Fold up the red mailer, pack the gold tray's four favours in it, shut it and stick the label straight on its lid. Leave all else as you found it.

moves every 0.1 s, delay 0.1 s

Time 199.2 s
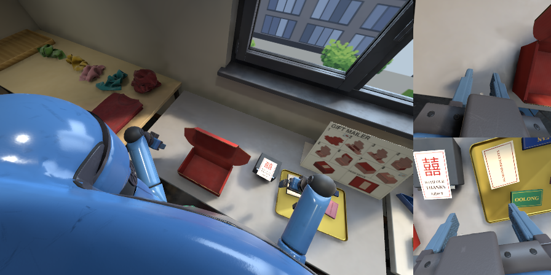C558 R601689290509598519591500459094e556655214 L440689349518593533588500452034e460655258

L497500500 B501497501
L498500500 B501498500
B501499500
hold
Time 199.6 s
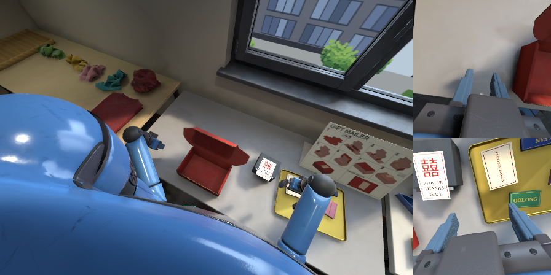C558 R601689291509598519591500459094e556655214 L439689349518593533588500452034e460655259

hold
hold
hold
R506505503499499500500
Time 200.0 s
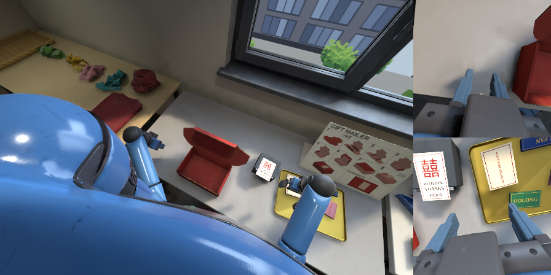C558 R601689290509598519591500459094e556655214 L439689349518593533588500452034e460655259

R513510506498497501500
R517512508498496501500
R518514509498497501500
R519516509498497501500
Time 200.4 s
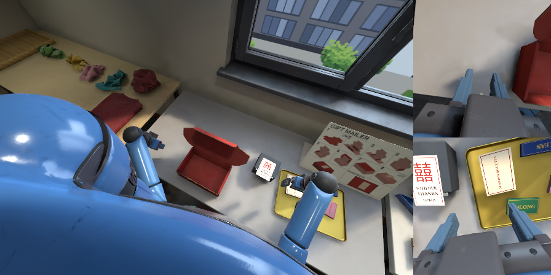C558 R607694293507598516593500463094e559655218 L439689349518593533588500452034e460655259

R518516509498497500500
R518517509498498500500
R517518509499498500500
R516519509
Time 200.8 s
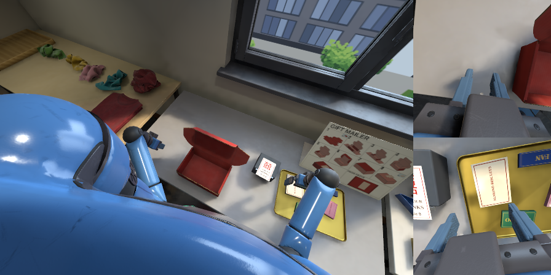C558 R615701298505599514594500466094e564654225 L439689349518593533588500452034e460655259

R515520507500500500500
R514520506
R513518507
R511516507
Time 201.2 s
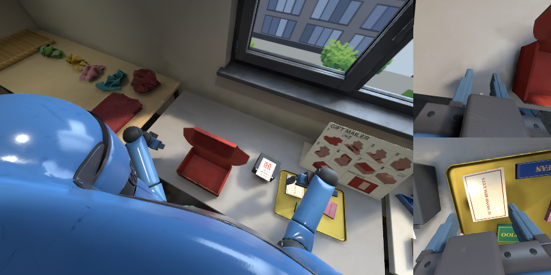C558 R621711301504599513594500467094e569653230 L439689349518593533588500452034e460655259

R509515506
R505509504
hold
hold
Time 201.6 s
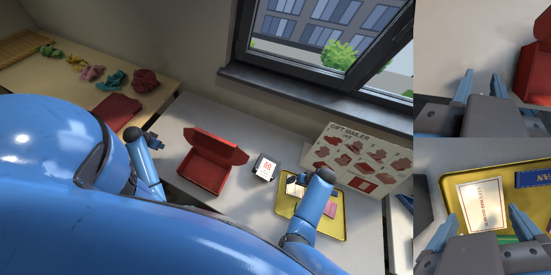C558 R625716303505599513594500467094e572652233 L439689349518593533588500452034e460655259

hold
R500503499
R501506499
R501508500500499500500
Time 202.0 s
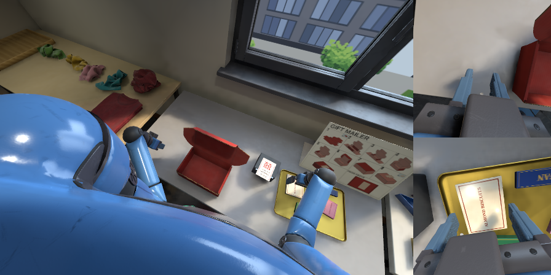C558 R625717303505599513594500467094e572652233 L439689349518593533588500452034e460655259

R501508500
R500508499
R500508499
R500509500
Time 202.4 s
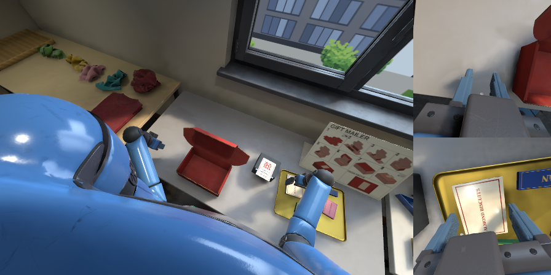C558 R625720303505599513595500468094e572652234 L439689349518593533588500452034e460655259

R501508501
R500507500
R500506500
R500504500
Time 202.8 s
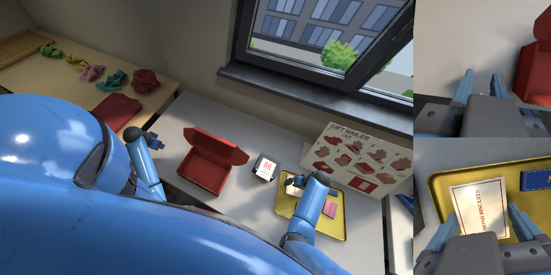C558 R625724303505599514595500468094e572651234 L439689349518593533588500452034e460655259

hold
hold
R500499500500500500495
hold
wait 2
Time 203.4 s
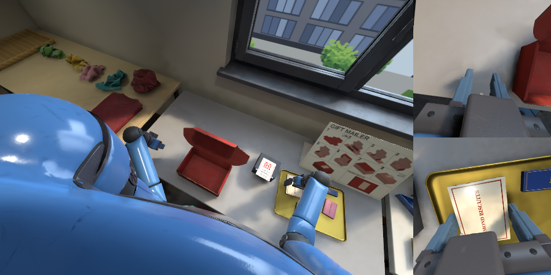C558 R625725303505599513595500468090e573651234 L439689349518593533588500452034e460655259

R500500500500500500495
hold
R500500500500500500495
hold
R500500500500500500504
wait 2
R500488499
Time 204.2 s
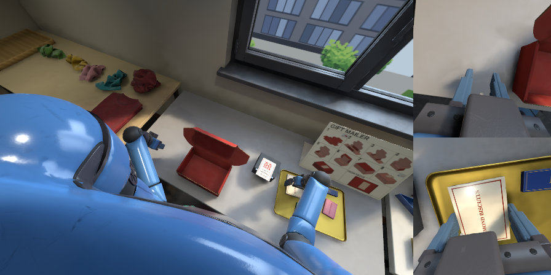C558 R625725303505599513595500468089e573651234 L439689349518593533588500452034e460655259

R499476499
R498472497
R495474494
R488475493500501500500
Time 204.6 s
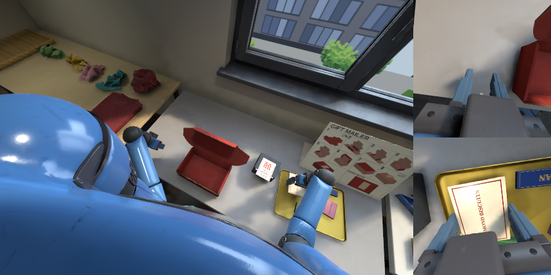C558 R624715302505599514595500468089e570652232 L439689349518593533588500452034e460655259

R481476493
R475478490499501500500
R470480488499502501500
R467483488500502501500
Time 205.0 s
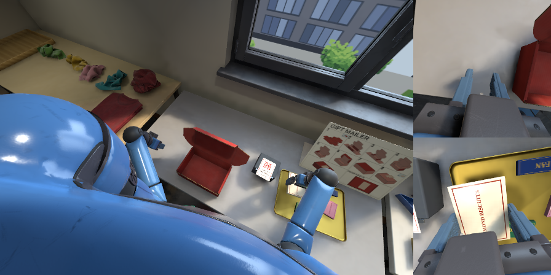C558 R617706299505599513594499466089e566654227 L439689349518593533588500452034e460655259

R466486490500502500500
R465491491500502500500
R465494493500502501500
R464495493500502501500
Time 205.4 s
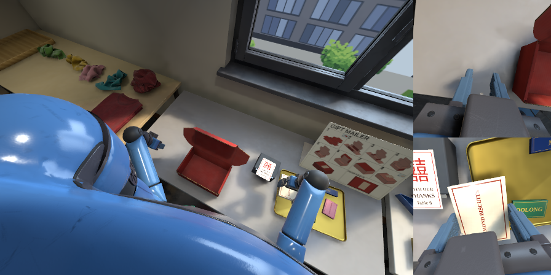C558 R602699294506599513593499463089e559655218 L439689349518593533588500452034e460655259

R463496493500502500500
R461497494500502500500
R459496495500502501500
R457496497500502501500
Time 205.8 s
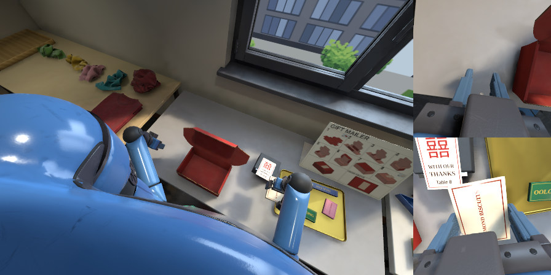C558 R585698291507599513592499460089e555655210 L439689349518593533588500452034e460655259

R457496500
R458498503500501501500
R459499506500502501500
R461499509
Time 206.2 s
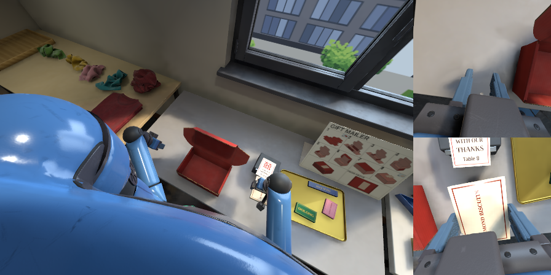C558 R564696291507599512590499457089e557654206 L439689349518593533588500452034e460655259

R462499512500501501500
R462500515500502501500
R462500517
R462500517500501501500
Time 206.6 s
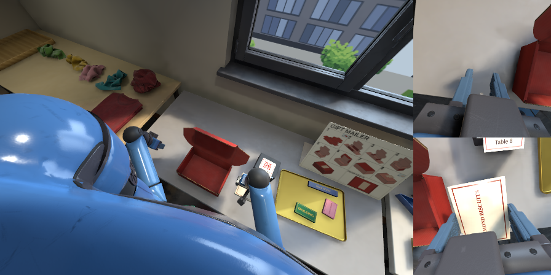C558 R549696295507599512589499455089e557655211 L439689349518593533588500452034e460655259

R461500517500502501500
R461500517
R462500517501501500500
R463500517
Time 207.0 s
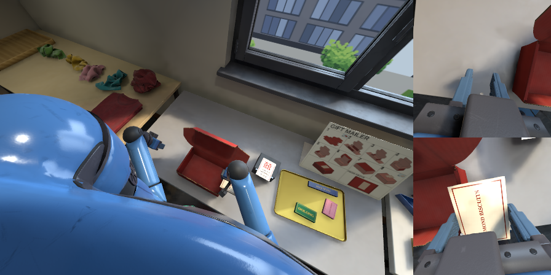C558 R530696303507599512588499453089e553654224 L439689349518593533588500452034e460655259

R463500518500501501500
R465500519
R466500519
R467501519
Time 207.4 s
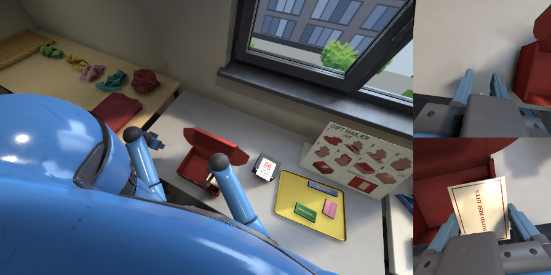C558 R514697311507599512587500452089e546652236 L439689349518593533588500452034e460655259

R468502520
R470502519
R480501513
R492500505
